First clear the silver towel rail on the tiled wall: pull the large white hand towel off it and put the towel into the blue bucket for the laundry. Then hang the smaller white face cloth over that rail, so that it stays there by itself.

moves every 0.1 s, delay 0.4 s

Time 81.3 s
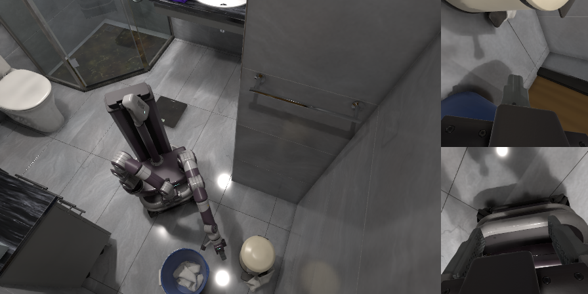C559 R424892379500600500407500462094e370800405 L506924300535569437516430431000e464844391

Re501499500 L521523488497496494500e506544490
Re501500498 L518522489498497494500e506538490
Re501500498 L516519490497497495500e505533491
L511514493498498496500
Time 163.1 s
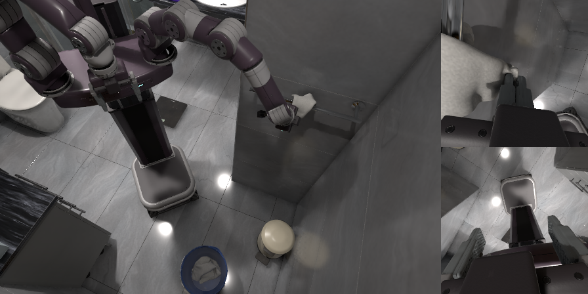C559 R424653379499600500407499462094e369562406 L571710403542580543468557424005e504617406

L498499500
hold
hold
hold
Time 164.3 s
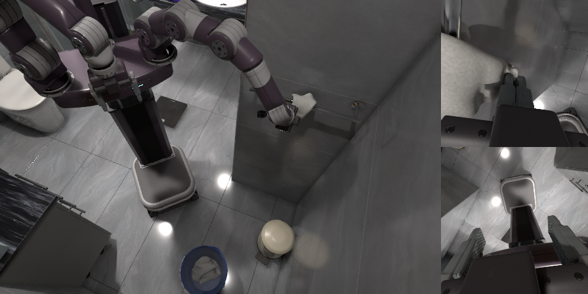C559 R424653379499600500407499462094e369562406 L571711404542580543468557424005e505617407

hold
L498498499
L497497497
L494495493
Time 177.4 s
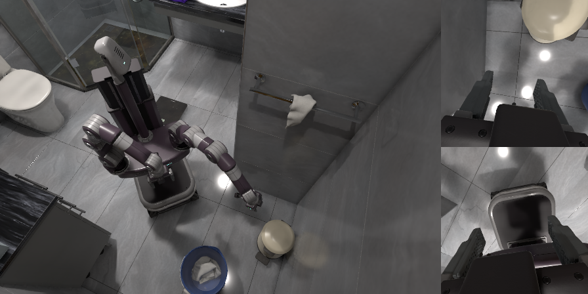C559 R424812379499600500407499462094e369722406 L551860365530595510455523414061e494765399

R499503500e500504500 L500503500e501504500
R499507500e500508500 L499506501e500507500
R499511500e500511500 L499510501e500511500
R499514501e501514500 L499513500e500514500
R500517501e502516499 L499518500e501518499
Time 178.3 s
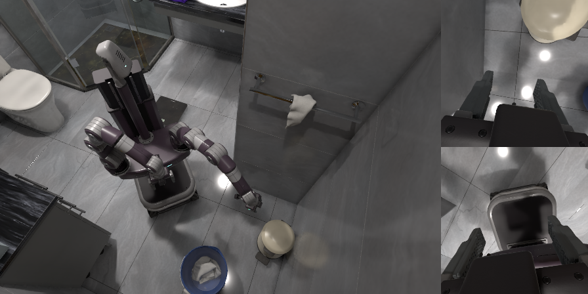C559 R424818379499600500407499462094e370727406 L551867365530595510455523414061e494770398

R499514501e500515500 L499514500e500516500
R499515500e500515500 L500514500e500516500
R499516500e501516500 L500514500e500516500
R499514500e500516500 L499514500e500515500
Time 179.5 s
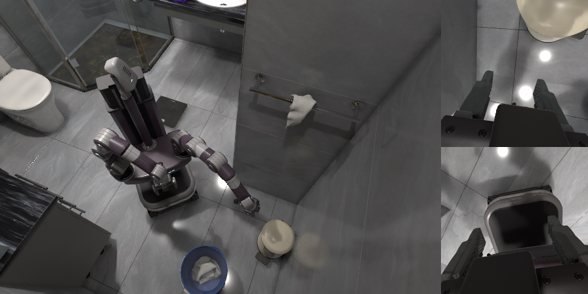C559 R424840379499600500407499462094e370747405 L551888366530595510455523414061e494791398

R499515500e500516500 L499514500e500515500
R499515501e500515500 L499514500e500515500
R500514501e501515500 L500514500e500515500
R500514500e501515500 L500514501e500516500
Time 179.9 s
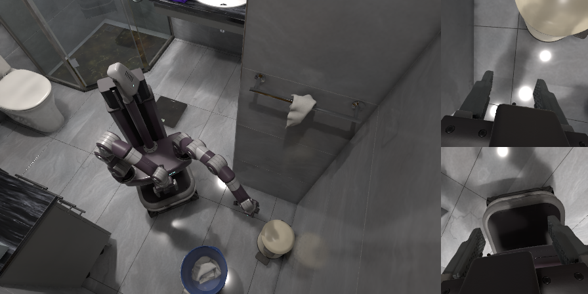C559 R424847379499600500407499462094e370754405 L551895365530595510455523414061e494798398

R499515500e500515500 L500514501e500516500
R499515500e500515500 L499514500e500515500
R499513500e500515500 L499512500e500514500
R499513500e500515500 L500512500e500514500
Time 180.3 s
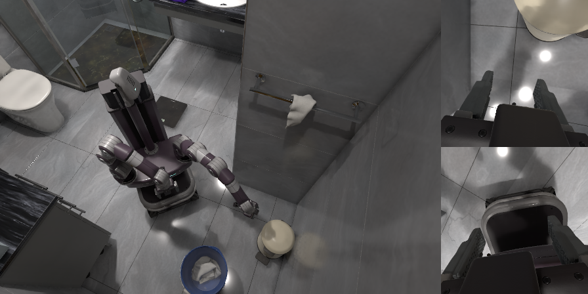C559 R424854379499600500407499462094e370761405 L551902365530595510455523414061e495805398

R500514501e500515500 L500513500e500515500
R500514501e500515500 L499514500e500516500
R499515500e501515500 L499515500e500516500
R499514500e500515500 L500513500e500515500
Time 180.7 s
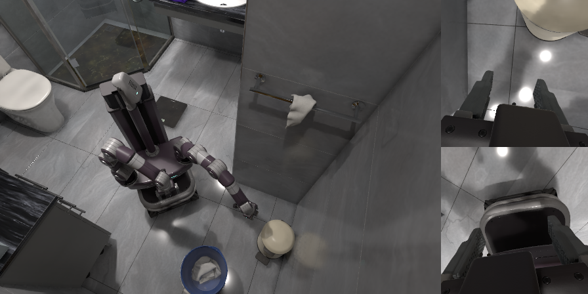C559 R424860379499600500407499462094e370768405 L551908365530595510455523414061e494811398

R499515500e500515500 L500514501e500515500
R499514500e500515500 L500513501e500515500
R500515500e501515500 L500514500e500516500
R500514500e500515500 L499513500e500515500
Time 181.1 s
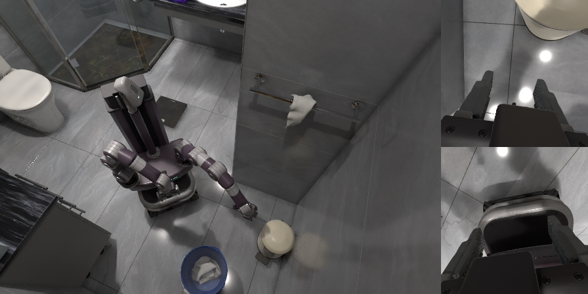C559 R424867379499600500407499462094e370774405 L551915365530595510455523414061e494818398

R499514501e500515500 L499514500e500515500
R499514501e500515500 L500514500e500516500
R500515500e500515500 L500514500e500516500
R500514500e500515500 L500513500e500515500
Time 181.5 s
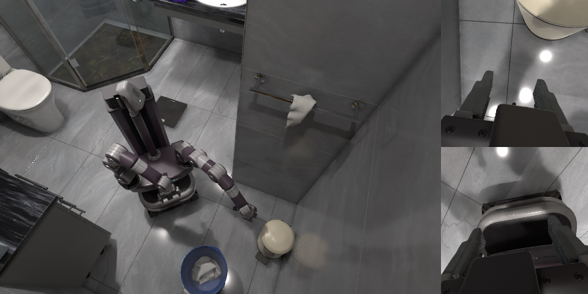C559 R424873379499600500407499462094e370781405 L551921366530595510455523414061e494825398

R499514500e500515500 L499513500e500515500
R499514500e500515500 L499514500e500515500
R499514500e500515500 L500513500e500515500
R500514500e500515500 L500513500e500515500
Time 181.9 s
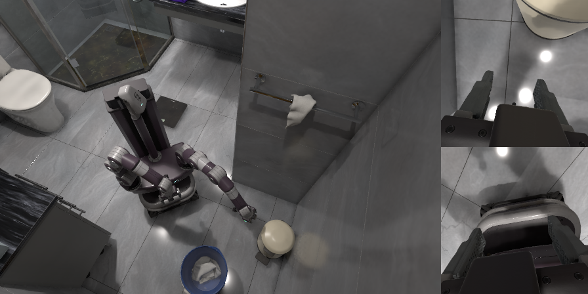C559 R424880379499600500407499462094e370787405 L551928365530595510455523414061e494831398

R500515501e500515500 L500514500e500515500
R499514501e500515500 L500514500e500515500
R499511500e499514500 L500511501e500513501
R500508500e498513501 L500507501e499511501
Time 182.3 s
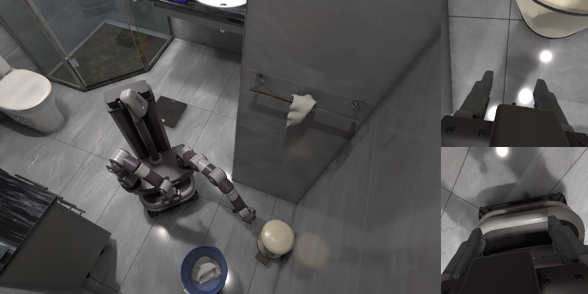C559 R424886379499600500407499462094e370794405 L551934365530595510455523414061e494838398

R500504500e499508501 L499503500e498507501
Le499503501
hold
L500499500
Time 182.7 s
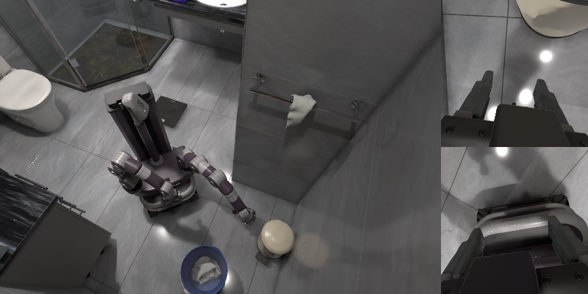C559 R424892379499600500407499462094e370800406 L551940366530595510455523414061e494844398

hold
L500499500500500500488
L501499501499500500500
L503499501496499500489
L506499502492498499500
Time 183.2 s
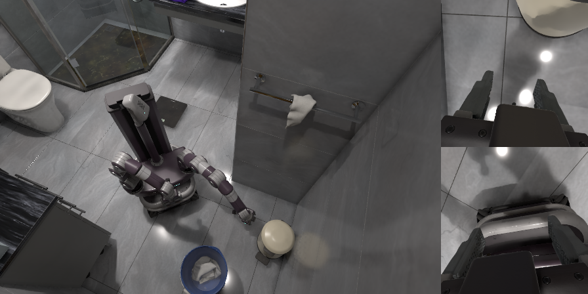C559 R424893379499600500407499462094e370802406 L551941365530595510455523414061e494846399

L509500502489497499489
L512500503486497499500
L514500503484496499489
L515500504483495499500
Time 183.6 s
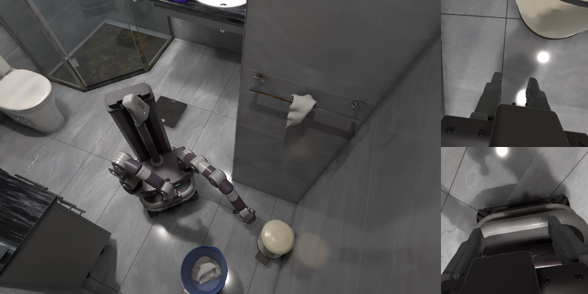C559 R424893379499600500407499462094e370802406 L552941366530595506456519412038e494845399

L515499504482495499491
L515498504482496498500
L516498505483496498495
L517498506483495499500
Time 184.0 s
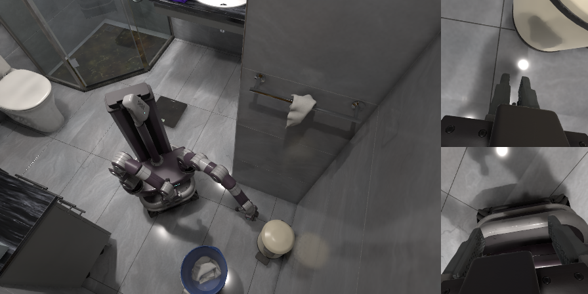C559 R424893379499600500407499462094e370802406 L558942367531594488461501408016e497843405

L516499505483494499500
L516499502483494499500
L517498501483493499500
L518498500483492500500
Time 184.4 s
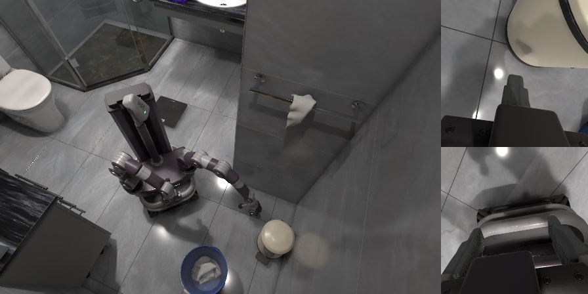C559 R424893379499600500407499462094e370802406 L564942369535587466468477408000e501843413

L518499498484491501500
L518500497485490502500
L519500497485490502500
L519500498485490502500e506521505
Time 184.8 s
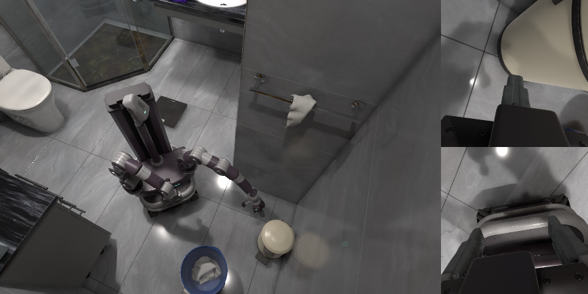C559 R424893379499600500407499462094e370802406 L572942370540577450477455413000e501852421

L519500498485490502500
L519499497485489501500
L519499498484489501500
L519500498484490502500
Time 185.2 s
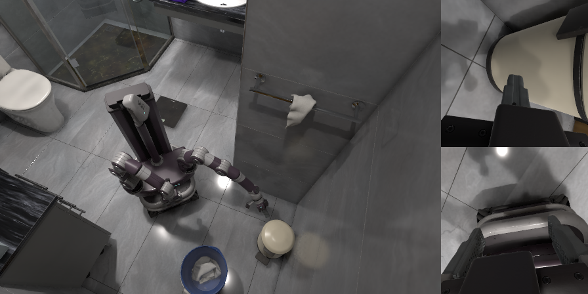C559 R424893379499600500407499462094e370802406 L580942369546566441491437423000e503861424

L519500497485490502500
L520499494485490501500
L521499491485491500500
Re502500500 L521501487485492500500e506531494
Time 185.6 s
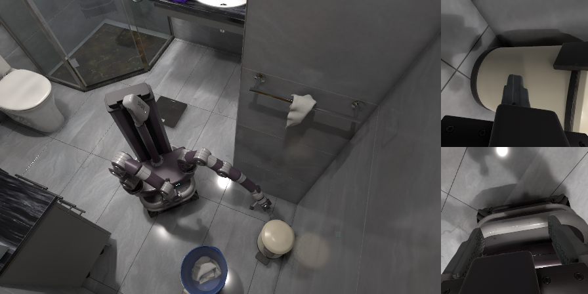C559 R424893379500600500407499462094e369803406 L589943369554554435505421438000e505871426

Re501499500 L522501484485492499500e509531491
Re501498500 L521501483486493499500e508532490
Re501498500 L520500483487494499500e506534491
Re501498500 L515499486489495499500e504530492
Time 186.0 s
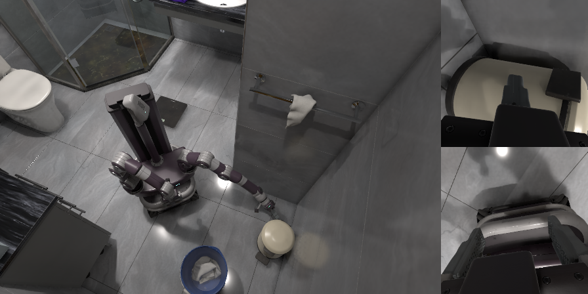C559 R424893379500600500407499462094e369803406 L598944366562541433515410458000e507882425

Re501498499 L509500490492496499500e501522495
L505498494
L501498497498499499500
L499497499499500499500
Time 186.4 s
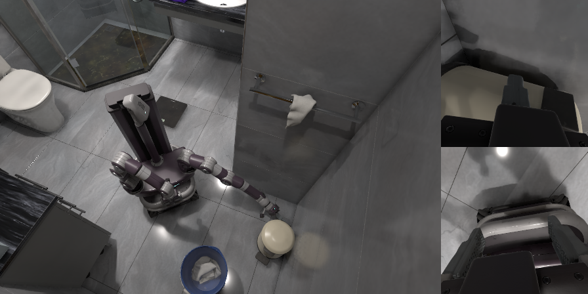C559 R424893379500600500407499462094e370802406 L608945359569528433518404477000e511895421

hold
L500498500
hold
hold
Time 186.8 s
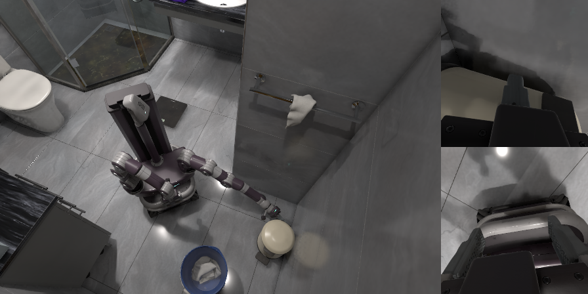C559 R424893379499600500407499462094e370802406 L609945357571524434518403483000e511901420

L499498499
L498498497
L496498495500501500500
L495498493
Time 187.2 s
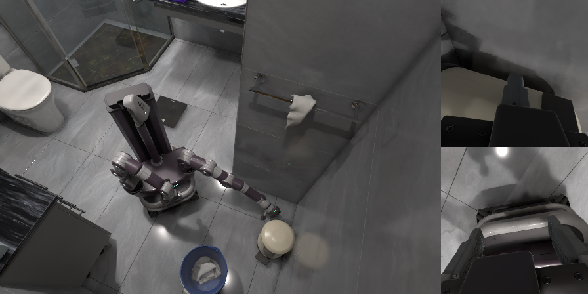C559 R424893379499600500407499462094e370802406 L610945357571524434517403483000e511901420

L493498492500501500500
L492498492500502500500e499494496
L490498491e500492495
Re500502501 L488498490500502500500e496493495
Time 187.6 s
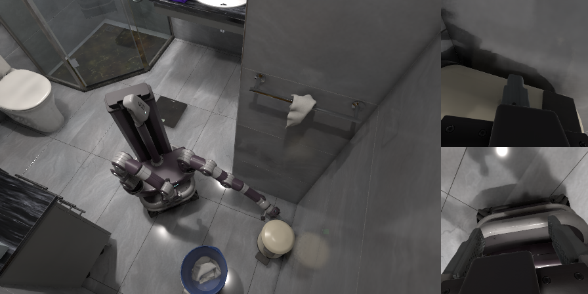C559 R424893379499600500407499462094e370802406 L609945356570524433517403483000e511901419

L487498490500502500500e496494496
Re499503501 L487498490500502500500
L487498490500502500500
L487498490500502500500
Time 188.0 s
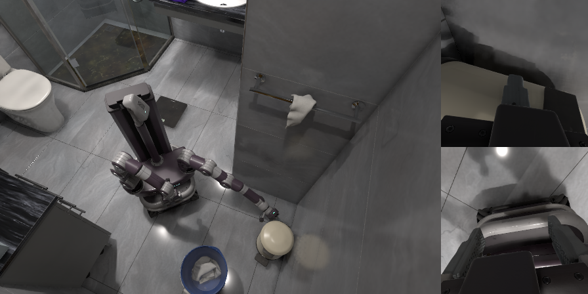C559 R424893379499600500407499462094e370801405 L605945352569524432517403483000e510899418

L487498490
L486498490500502500500
L486499490500502501500
L487499491500502501500
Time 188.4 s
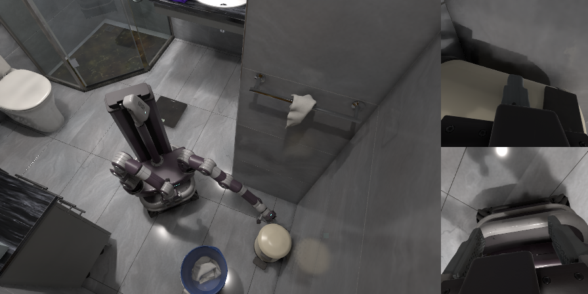C559 R424893379499600500407499462094e370802406 L600945349568525431517403482000e508896416

L488498491500502500500
L490498492500502500500
L492498494
L495499496500501500500
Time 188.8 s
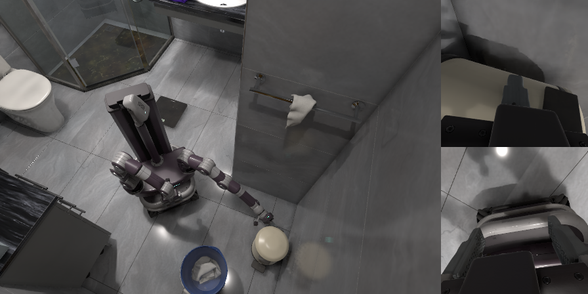C559 R424893379499600500407499462094e370802406 L595945345566525429518403482000e506894414

hold
hold
hold
L500498499501501500500
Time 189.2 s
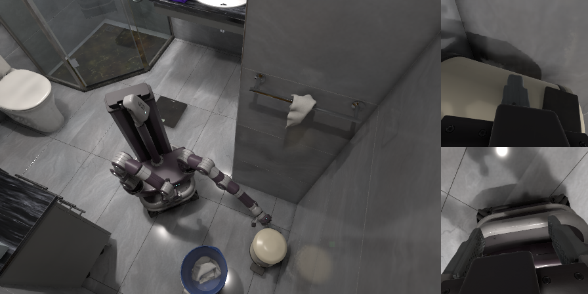C559 R424893379499600500407499462094e370802406 L591945342565525428517403482000e504893413

L503497498
L506498497501502500500
L509498496501503501500
L510498494500504501500
L508498492500505500500
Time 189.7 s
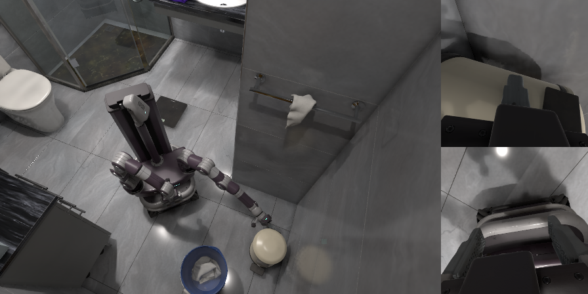C559 R424893379499600500407499462094e370802406 L591945342564526428517403481000e504893413

L504499492501505500500
L501497492
L495498492500502500500
L490499492500502500500
